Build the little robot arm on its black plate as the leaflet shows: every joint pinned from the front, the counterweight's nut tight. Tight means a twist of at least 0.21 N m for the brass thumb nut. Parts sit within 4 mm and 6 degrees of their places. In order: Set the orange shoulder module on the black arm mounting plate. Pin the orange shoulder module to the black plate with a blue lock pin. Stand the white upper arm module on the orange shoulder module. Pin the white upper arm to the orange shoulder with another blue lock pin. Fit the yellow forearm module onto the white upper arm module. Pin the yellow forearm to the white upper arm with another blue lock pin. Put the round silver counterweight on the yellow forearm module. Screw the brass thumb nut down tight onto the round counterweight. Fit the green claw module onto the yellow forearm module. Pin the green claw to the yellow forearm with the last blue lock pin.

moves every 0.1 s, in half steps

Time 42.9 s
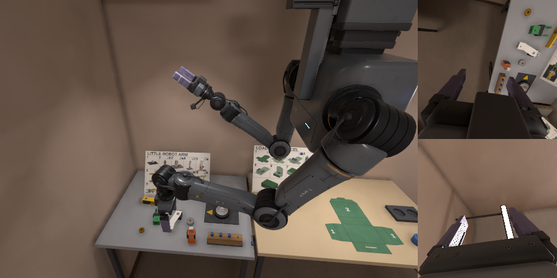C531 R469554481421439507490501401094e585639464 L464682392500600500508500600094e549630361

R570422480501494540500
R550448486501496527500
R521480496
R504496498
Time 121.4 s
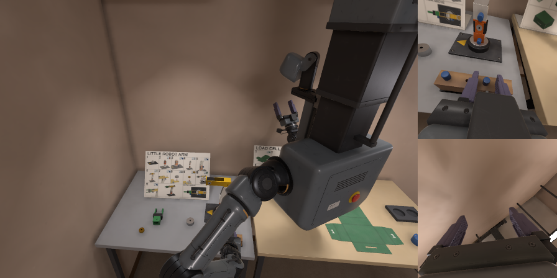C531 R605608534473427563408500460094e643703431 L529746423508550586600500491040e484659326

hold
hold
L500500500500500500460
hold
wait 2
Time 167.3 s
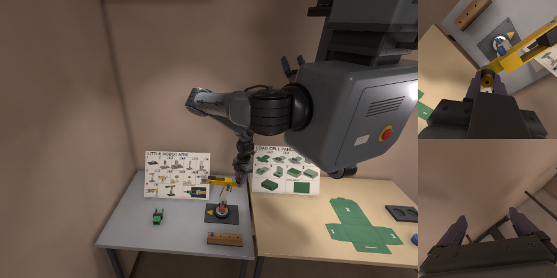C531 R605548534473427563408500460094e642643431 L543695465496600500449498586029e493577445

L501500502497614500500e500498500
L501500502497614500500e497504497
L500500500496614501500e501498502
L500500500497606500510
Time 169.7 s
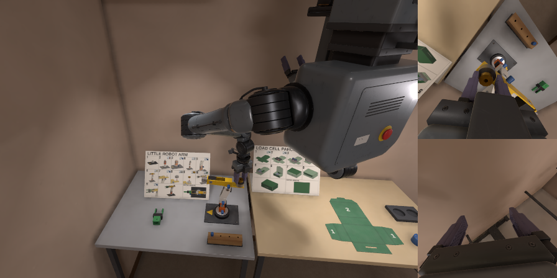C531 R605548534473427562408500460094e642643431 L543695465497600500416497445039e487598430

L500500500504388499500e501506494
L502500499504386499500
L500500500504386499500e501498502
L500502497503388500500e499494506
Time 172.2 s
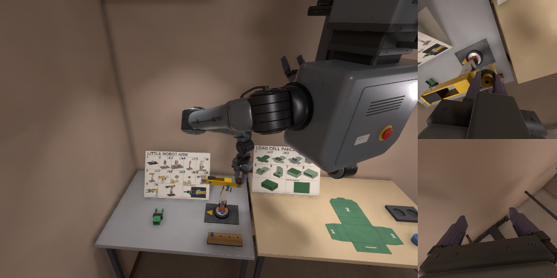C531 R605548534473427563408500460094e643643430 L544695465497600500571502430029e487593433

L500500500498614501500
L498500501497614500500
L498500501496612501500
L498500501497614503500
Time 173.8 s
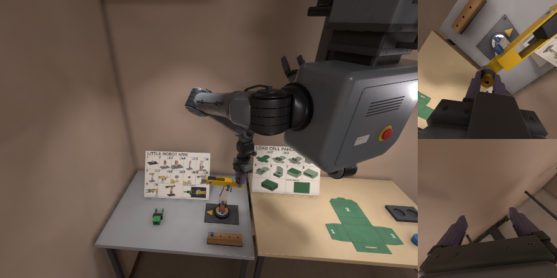C531 R605548534473427562408500460094e642643431 L544695465496600500458498591029e493578444

L498500501496614501500e500500500
L500500500496614501500e503496503
L500500500496612501500
L500500500497606500510
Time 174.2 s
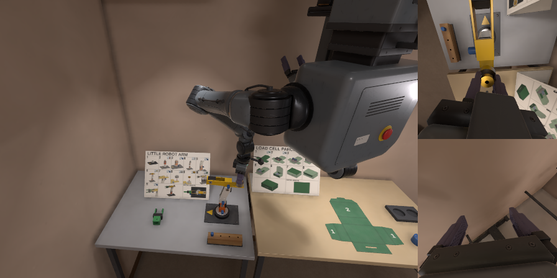C531 R605548534473427562408500460094e643643431 L544695465496600501542501591029e494576446

L500500500497566500500
hold
L500500500
hold
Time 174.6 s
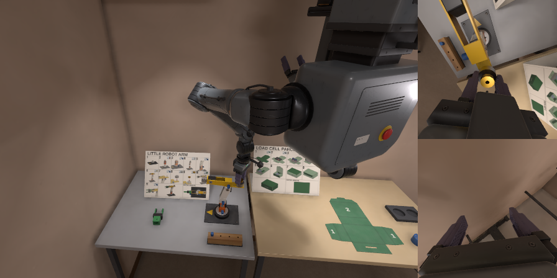C531 R605548534473427563408500460094e642643431 L544695465497600500559502581039e496573447

hold
L500500500500492500500
L500500500503452500500
L500500500504408499500
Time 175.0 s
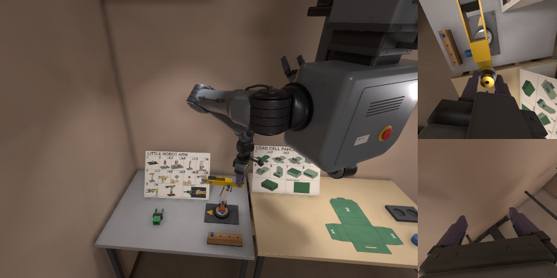C531 R605548534473427562408500460094e643643431 L544695465496600501545501589039e494575446

L500500500504390499500
L500502500503388500500
L500502500503388500500
L500500500504388499500
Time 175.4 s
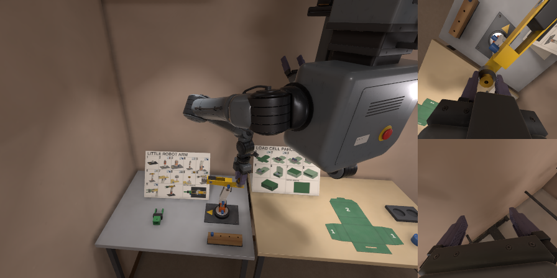C531 R605548534473427562408500460094e643643431 L544695465496600500452498588039e490583441

L499500498504386499500
L499500498504386499500
L500500500506388501500
L501500502503388500500e497526484
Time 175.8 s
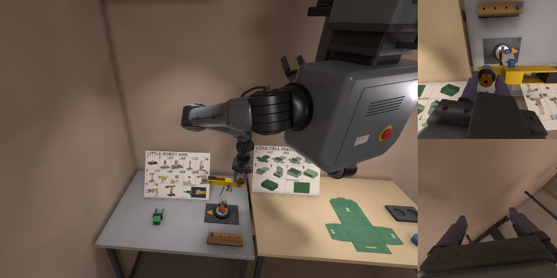C531 R605548534473427563408500460094e643643431 L544695465497600501402496519039e488591435

L501500502504386499500
L500500500504386499500
L500502497503388500500
L500500500503388500500
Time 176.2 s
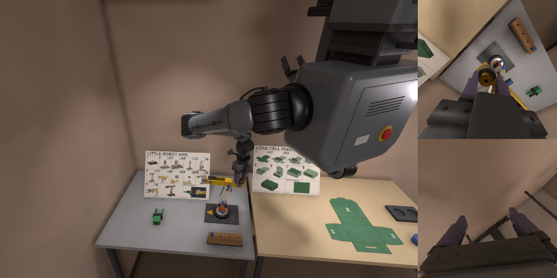C531 R605548534473427562408500460094e643643431 L544695465497600500423498437039e487597431

L501500502504386499500e501518486
L498500501504386499500e500502497
L500500500504388499500e502502499
L500500500504388499500e501500502
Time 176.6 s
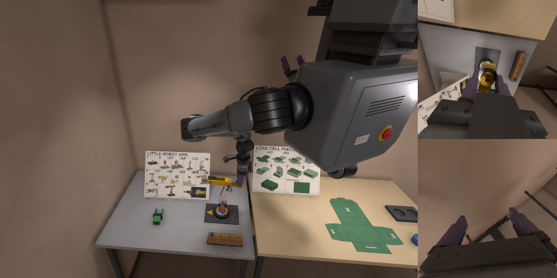C531 R605548534473427563408500460094e643643430 L543695465497600501499501400039e487599429

L500500500503388500500e502504499
L501500502503386500500e501500502
L502500499504386499500e501496504
L500500500504388499500e498498501
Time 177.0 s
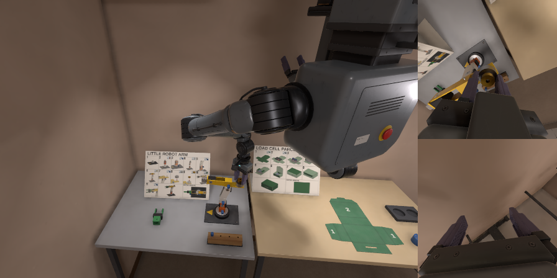C531 R605548534473427563408500460094e643643430 L544695465496600501576503435039e487599429

L498500501504386499500e500502500
L500500500504386499500e502502499
L500500500504388499500
L500500500503396500482
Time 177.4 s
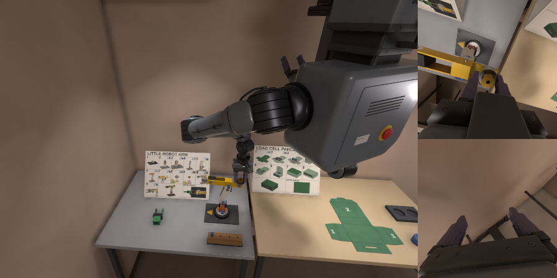C531 R605548534473427562408500460094e643643430 L543695465496600501599504516039e487600428

L500500497502434499500
Le499500498
L498500501
L498500501500500500500
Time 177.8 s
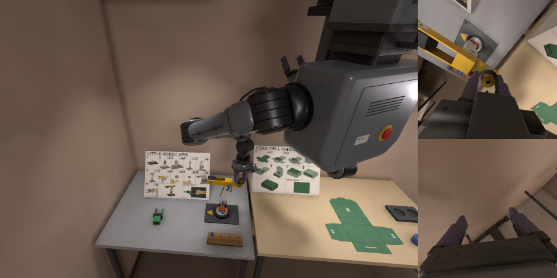C531 R605548534473427562408500460094e643643430 L543695465497600501594503534039e487602427

hold
hold
hold
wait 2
L500502500498548501500
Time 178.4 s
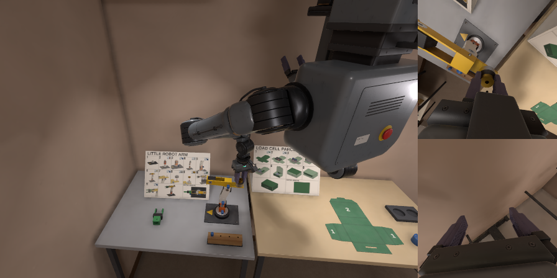C531 R605548534473427562408500460094e643643430 L543695465497600501594503534029e487602427

L500502500496594501500
L500502500496610501500e499472521
L500502500496612501500
L499502498496610501500
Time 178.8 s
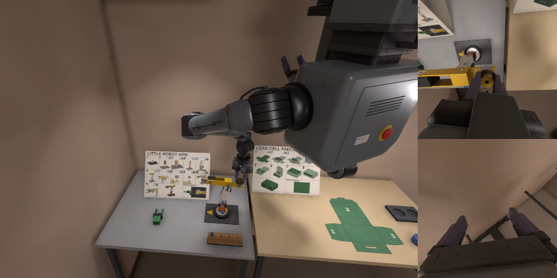C531 R605548534473427562408500460094e643643430 L544695465497600500590503457029e488597431

L499502498497610500500
L497502500497612500500e501470520
L498502501498606501500
L498502501498578501500
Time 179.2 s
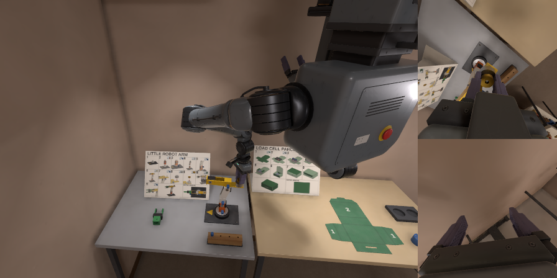C531 R605548534473427563408500460094e643643431 L544695465497600500529501404029e488591435

L498502501498550501500
L498502501498540501500
L497502500500536500500
L497502500501536502500e502486509
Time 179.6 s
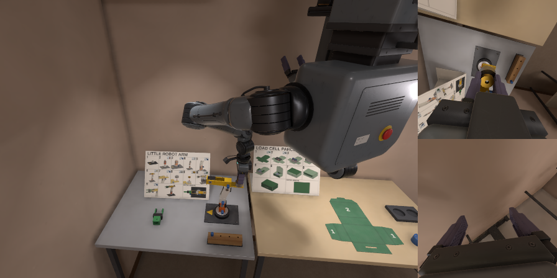C531 R605548534473427562408500460094e643643431 L544695465497600500495500400029e488589437

L498502501501536502500
L498502501500536500500
L498502501500536500500
L498502501500536500500
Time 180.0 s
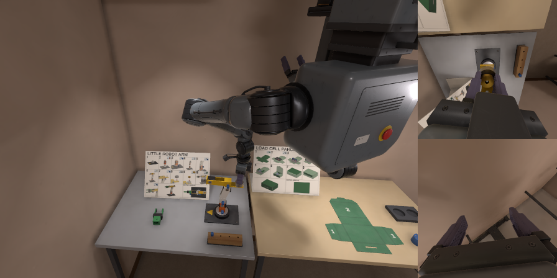C531 R605548534473427563408500460094e643643431 L544695465497600500467499406029e489586439

L498502501500536500500
L498502501500536500500
L500502503500542500500
L501502502498568501500e511478517
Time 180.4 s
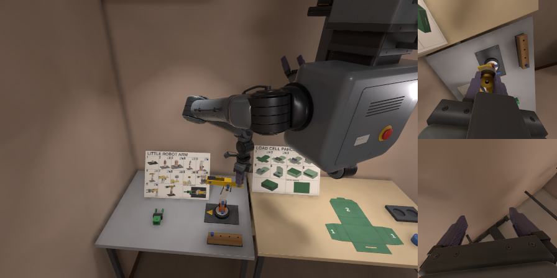C531 R605548534473427562408500460094e643643431 L543695465497600500440498420029e490584440

L500502500498596501500
L498502501497608500500
L498502501497610500500e506482511
L501502502497610500500e501498502
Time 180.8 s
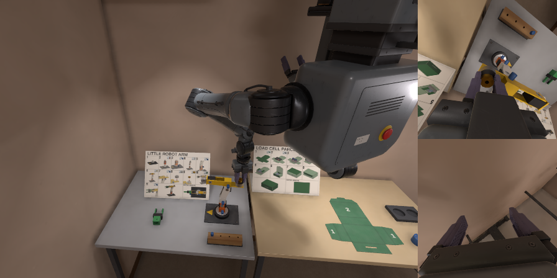C531 R605548534473427563408500460094e643643431 L543695465496600500403496476029e493578444

L500502500497610500500e501498502
L500502500497612500500e500500500
L501502502497608500500e497504497
L501500502497586500500e496506495
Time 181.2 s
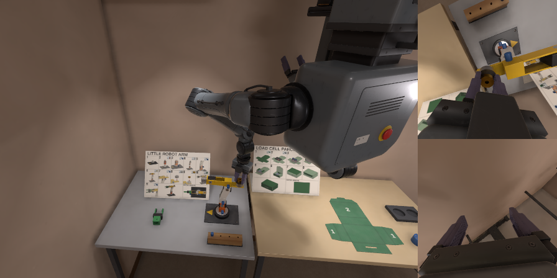C531 R605548534473427562408500460094e642643431 L543695465496600501424497565029e493578444

L501500502497562500500
L500500500500554500500e503496503
L500500500500552500500e496504495
L500500500497552500500
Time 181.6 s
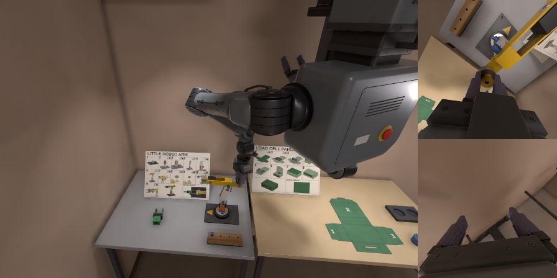C531 R605548534473427562408500460094e643643431 L543695465496600501460498592029e493578444

L501500502497552500500
L501500502500552500500e499504498
L500500500500552500500
L497500500498552501500e501498502
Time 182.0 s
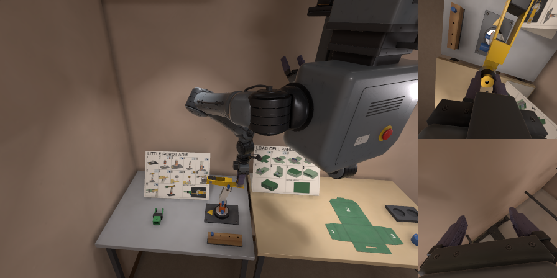C531 R605549534473427563408500460094e643643431 L544695464496600500499499600029e493578445

L500500503498550501500e500500500
L500500500500498500500e500500500
hold
hold
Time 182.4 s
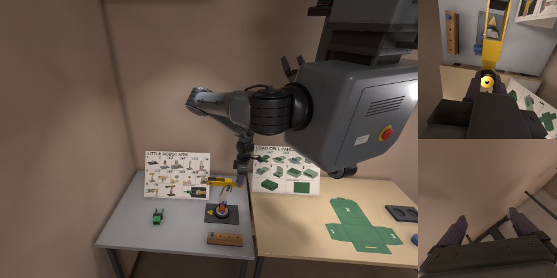C531 R605548534473427562408500460094e643643431 L544695465496600501509500600029e493577445

hold
hold
L499500498497518500500e500500500
L499500498497538500500e496508495
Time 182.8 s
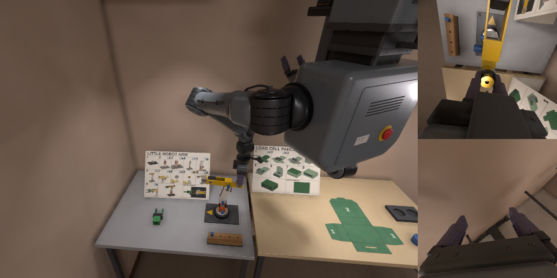C531 R605548534473427563408500460094e643643431 L543695464496600500518501598029e493577445

L500500500498544501500
L501500502500546500500
L501500502500546500500
L500500503498546501500
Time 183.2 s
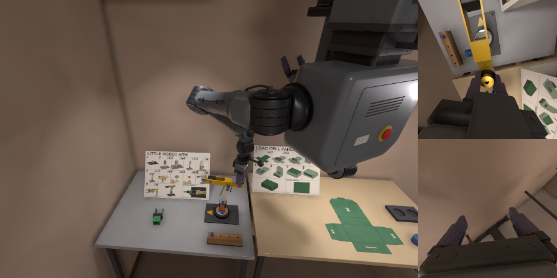C531 R605548534473427562408500460094e642643431 L543695464496600501550502586029e494576446

L501500502497546500490
L501500502499542498500
L500500500500518500500
L500500500500494500510
